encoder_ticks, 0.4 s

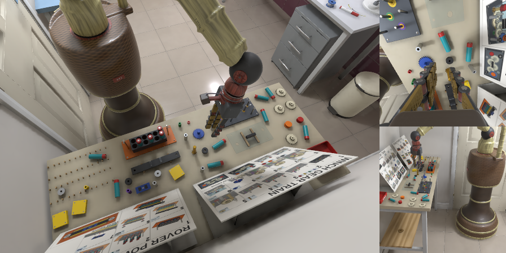R joints -17 45 18 61 -13 60 -43, 739 168 131, -1 -21 -98, 93 -37 6, 27. Torso joints 251. Base. Camera 963 -107 774, -38 28 -88, 57 82 2
1850,2556,2256,2746,1904,2735,1554,27,251,0,0,2048

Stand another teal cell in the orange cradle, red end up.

1825,2662,2223,2656,1880,2757,1335,27,251,0,0,2048
